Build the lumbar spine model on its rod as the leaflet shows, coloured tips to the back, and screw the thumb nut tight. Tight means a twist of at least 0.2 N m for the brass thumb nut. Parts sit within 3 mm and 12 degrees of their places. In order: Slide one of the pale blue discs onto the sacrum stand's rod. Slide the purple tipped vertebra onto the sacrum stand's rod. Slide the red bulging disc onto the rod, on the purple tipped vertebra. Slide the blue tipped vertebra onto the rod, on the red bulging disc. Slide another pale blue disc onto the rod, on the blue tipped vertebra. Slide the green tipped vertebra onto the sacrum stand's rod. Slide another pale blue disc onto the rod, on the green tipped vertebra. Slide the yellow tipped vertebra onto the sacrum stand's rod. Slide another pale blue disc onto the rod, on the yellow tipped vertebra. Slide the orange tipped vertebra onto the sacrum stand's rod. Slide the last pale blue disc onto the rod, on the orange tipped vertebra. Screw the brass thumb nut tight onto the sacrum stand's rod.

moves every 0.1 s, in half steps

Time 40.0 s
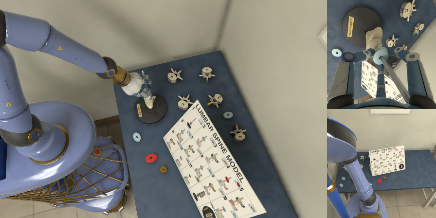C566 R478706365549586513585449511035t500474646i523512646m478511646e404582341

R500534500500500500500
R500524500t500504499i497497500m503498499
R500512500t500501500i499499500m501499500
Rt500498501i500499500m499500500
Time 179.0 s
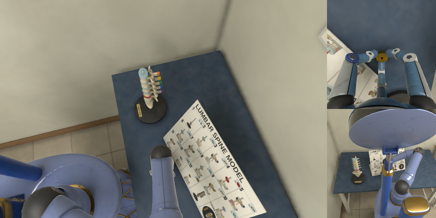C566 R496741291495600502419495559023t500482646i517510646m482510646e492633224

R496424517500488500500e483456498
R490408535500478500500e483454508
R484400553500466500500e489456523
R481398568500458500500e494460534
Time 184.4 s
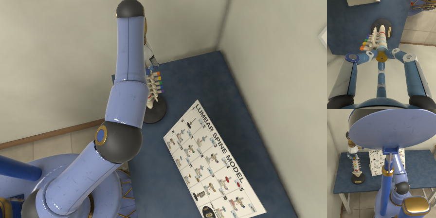C566 R481664365496600501404496528023t500481646i517509645m483510645e476607284

R500502500500614500500
R500502500500614500500
R500502502500612502500e482482500
R500500502500612502500
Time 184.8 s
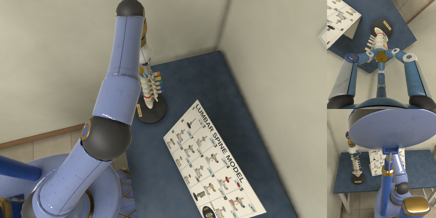C566 R480664364497600504459495591023t500481646i517509645m483510645e471602284

R500502500500612500500
R500502500500612500500e478484501
R500500500500610500500
R502500500500612500500
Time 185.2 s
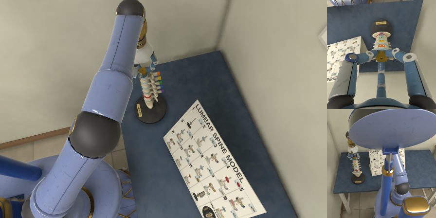C566 R478664364501600505541496591023t500481646i517509645m483509645e465598285

R500502500500612500500
R500502500500612500500e481488505
R500500500500612500500
R500500500500612500500
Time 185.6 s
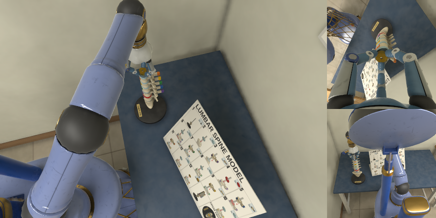C566 R477664365504600502596496528023t500481646i517509645m483509645e460595287

R502502500500612500500
R502500500500610500500e482490504
R500500500500612500500i492497497
R500502500500612498500
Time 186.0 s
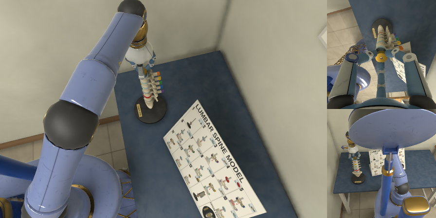C566 R477664366504600499584496446023t500481646i517509645m482509645e456593288

R500502500500612498500
R500502500500612500500
R500500500500612500500e487496505
R500500500500608500500
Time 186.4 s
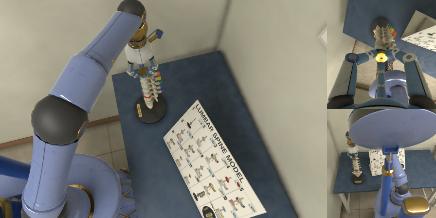C566 R478664367501600496515496401023t500481646i517509645m482509645e451591290

R500502500500582500500e474494512
R500504500500554500500e447492527
R500504500498542500500e425494540
R500504500498540500500e419502548
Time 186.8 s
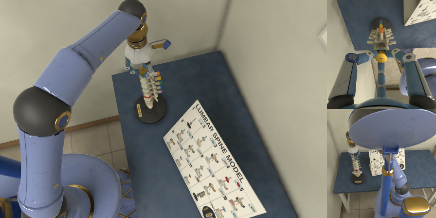C566 R479664367498600495466495406022t500481646i516509645m482509645e441590295

R500504500500540498500e416512553
R500500502500530498500e434516542
R499500502500514498500
hold
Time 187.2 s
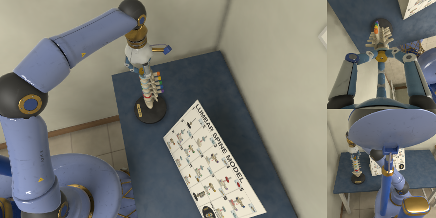C566 R480664367498600496446495416023t500481646i517509646m482510646e428592302

hold
hold
R500502500500494500500t500504498i496498498m504496498
R500502500500482500500t500499500i499500500m500500501
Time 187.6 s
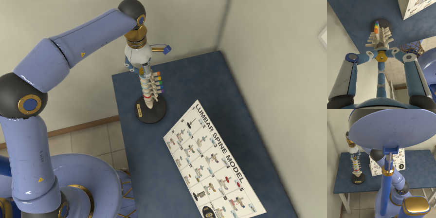C566 R480664367498600496448496415023t500481646i517509646m482510646e428592302

R498502500500446500500i501500500m499501500
R497502503500408500500t500499500i502500500m499501500
R498500500500390500500t500498500i502500500m498501500
R498500500500388500500t500497500i502500500m497502500
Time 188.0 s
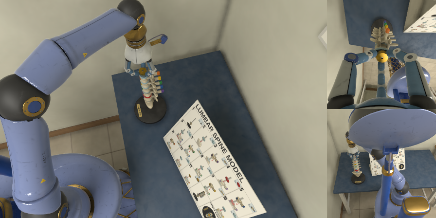C566 R478664367501600495504495400027t500479646i519511646m481510646e431591301

R500500498500388500500t500497500i503501500m498501500
R500498498500390500500t500497500
R502498500500388500500i502501500
R502500500500390500500t500498500m499501500
